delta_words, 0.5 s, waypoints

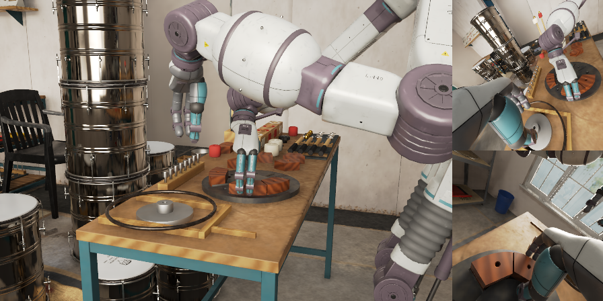R 61 348 1143, 0 100 0, -14 0 -99, 67, tips 21 15 153, 30 103 154, 5 102 154. L -80 175 972, 0 100 0, 33 0 -94, 50, tips 21 -23 153, 29 -93 154, 6 -93 154. Camera 390, 0 22 98, 100 -1 0

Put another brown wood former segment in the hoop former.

R up 25t500499500i500499500m500500500 L right 0 open 1t500500500i500501500m500500500
